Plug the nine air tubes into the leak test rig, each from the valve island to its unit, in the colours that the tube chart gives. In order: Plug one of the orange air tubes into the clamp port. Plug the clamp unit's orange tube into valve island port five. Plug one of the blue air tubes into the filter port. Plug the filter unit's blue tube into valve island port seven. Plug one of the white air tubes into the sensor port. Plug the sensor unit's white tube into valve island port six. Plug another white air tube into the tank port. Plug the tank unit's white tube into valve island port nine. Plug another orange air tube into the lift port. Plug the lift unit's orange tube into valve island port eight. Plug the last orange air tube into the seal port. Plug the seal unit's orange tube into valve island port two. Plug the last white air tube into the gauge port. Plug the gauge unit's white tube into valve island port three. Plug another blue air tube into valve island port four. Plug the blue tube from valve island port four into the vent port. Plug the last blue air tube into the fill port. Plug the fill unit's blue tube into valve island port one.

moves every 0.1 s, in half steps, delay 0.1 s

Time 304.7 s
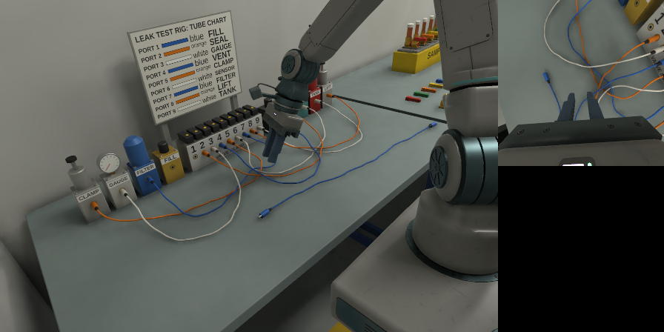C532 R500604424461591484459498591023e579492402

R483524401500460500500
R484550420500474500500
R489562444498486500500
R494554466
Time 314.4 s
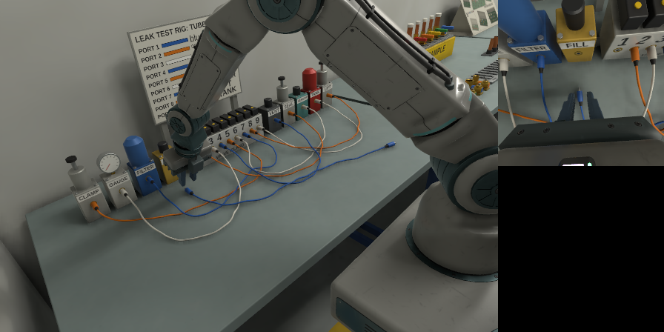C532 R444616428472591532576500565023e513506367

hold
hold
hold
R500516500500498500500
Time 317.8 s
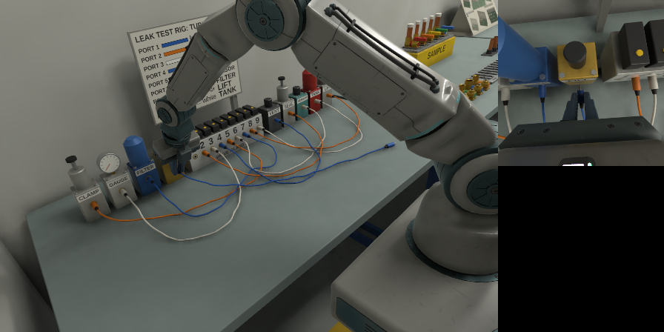C532 R435614440473590533577500564011e509513375

R483498519
R480498522
R488498514
R500500500
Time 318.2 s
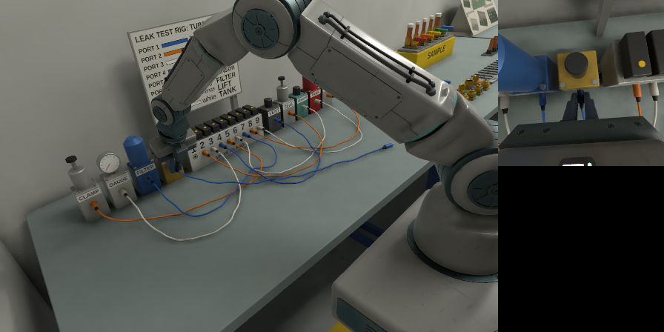C532 R433613442474591533578499563012e507516376

R501500496
hold
hold
R500500498498500500512
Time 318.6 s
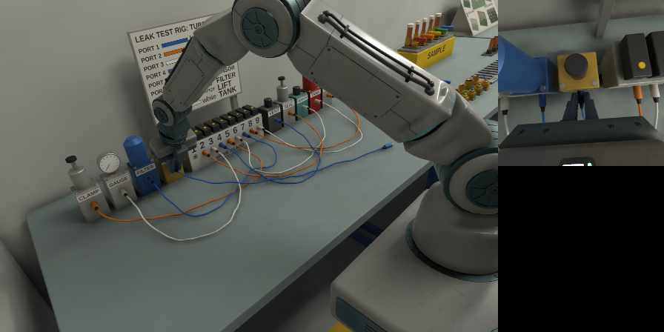C532 R433613442473590534578500563011e507515376

hold
R502498500
hold
R507490496
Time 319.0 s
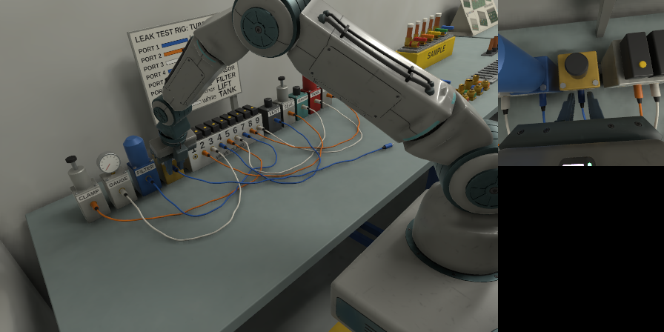C532 R433613442473590533578500563023e508515376

R518474484500502500500
R538464478500514500500
R558468481499534498500
R569480488497546497497
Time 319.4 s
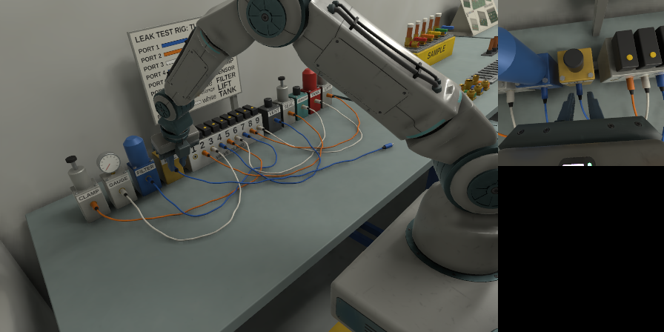C532 R438609439474590534580500560023e511510372

R569492494497550497500
R568496498497552497500
R568496498494552499500
R568496498494552499500
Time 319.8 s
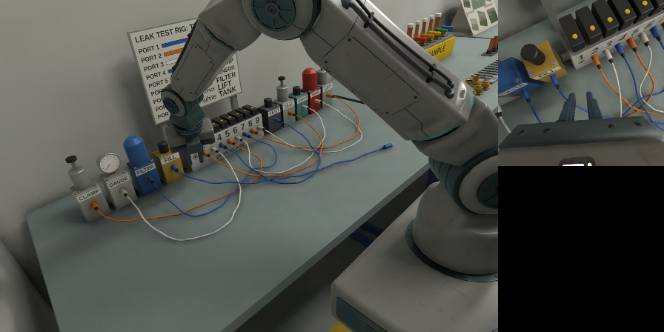C532 R452606437489592538596500527020e512507362

R568496500496552499500
R566498498496550499500
R566498498496550499500e497502479
R568496500496552501497e498502483
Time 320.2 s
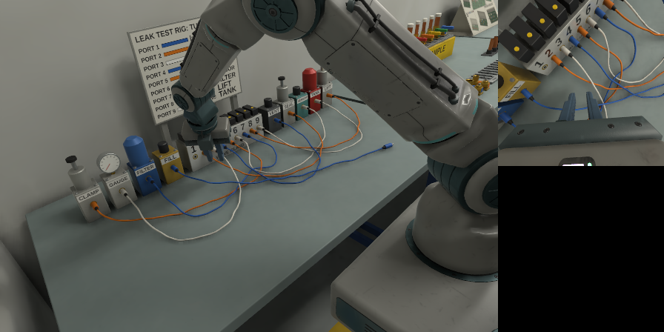C532 R467605436504593536599501488020e512506357

R568496498496552501500
R568496498496550501500
R568496500496550501500
R566496499496550501500
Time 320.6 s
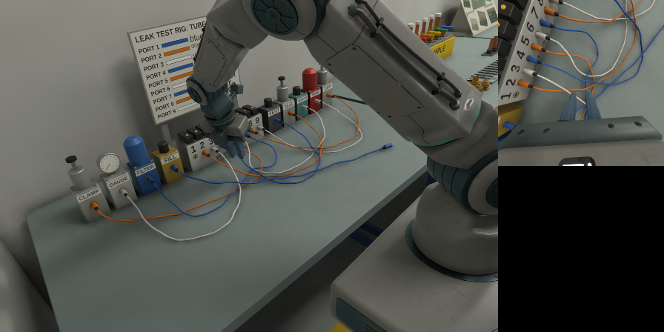C532 R482605436515594529587501451017e513505354

R568496498497552503500
R568496498497552503497
R566496498497550503500
R568502498497550503500
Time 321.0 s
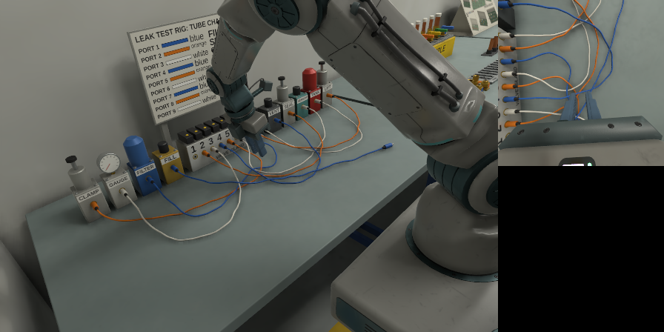C532 R497604435523596519562501422015e514504354

R574510499497550503500
R572528499497542503500
R566552498498530501500
R550562496498516500500
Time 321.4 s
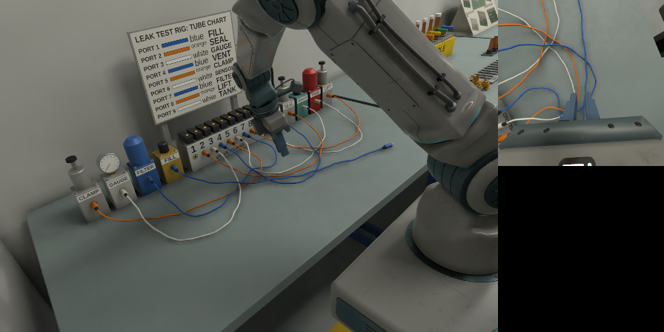C532 R512607435525597508531500405014e515503358

R533552498
R519534498
hold
R502502500
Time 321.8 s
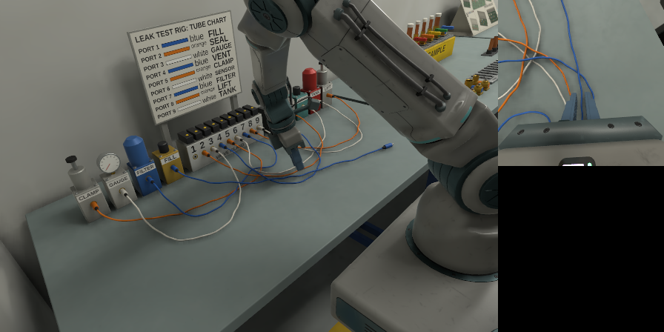C532 R520618434525597506524499403014e512506362

hold
R500500500
R498510500
R498526500
R500532500
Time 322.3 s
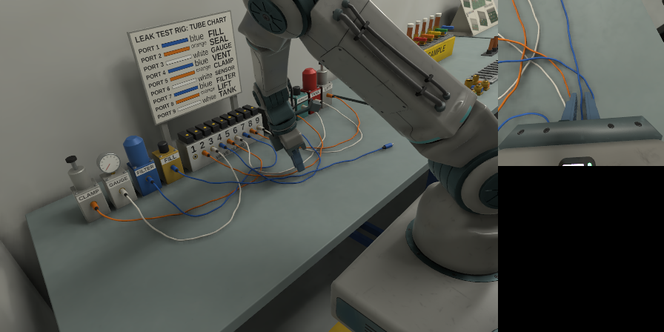C532 R520619434525597506524500403014e512507363

R502526500
R500516500
hold
R500502500
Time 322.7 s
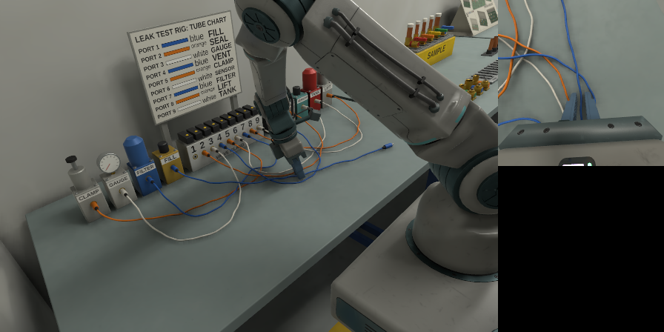C532 R520625434525597506524499403014e510510365

R500500500500500500486
hold
hold
hold
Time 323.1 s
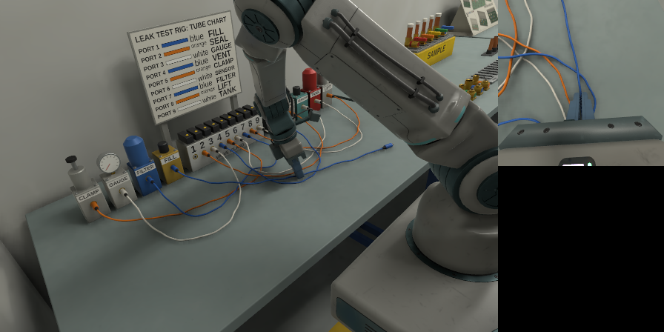C532 R520625434525597506524499403003e509510365

R499498498
R486488490
R470478480
R454478468
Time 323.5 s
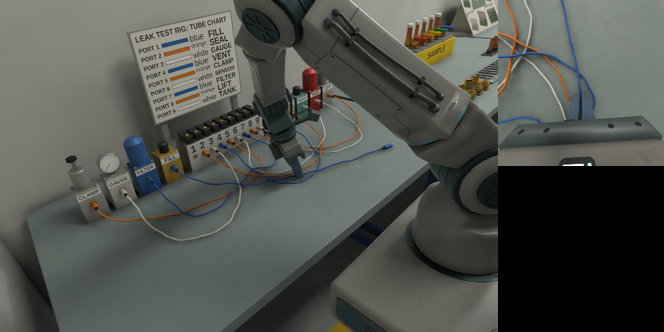C532 R519624433525597506524499403003e510509364

R443486462
R437496456
R435500455e484516455
R435500455
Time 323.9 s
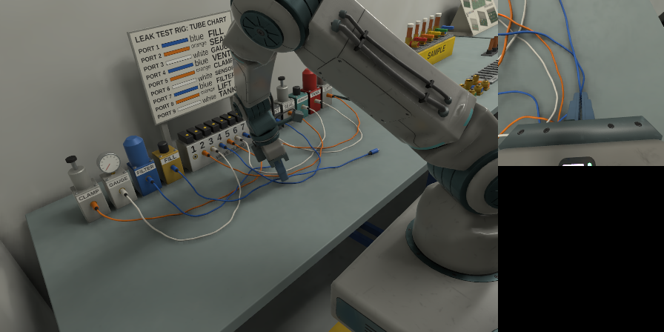C532 R507621425525597506524499403003e509509355

R435500455
R437502456
R435502455
R435500455
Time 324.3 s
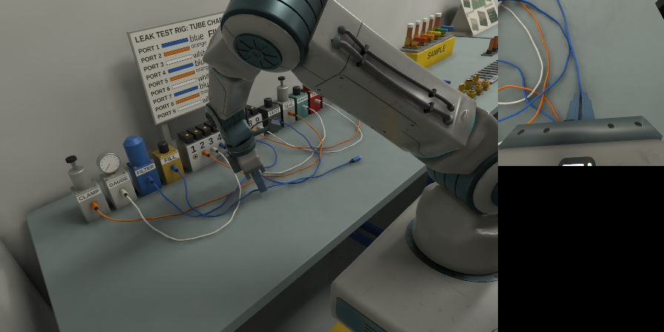C532 R493621416526596506524499403003e506513346

R435500455
R435500455
R434500457
R436500458
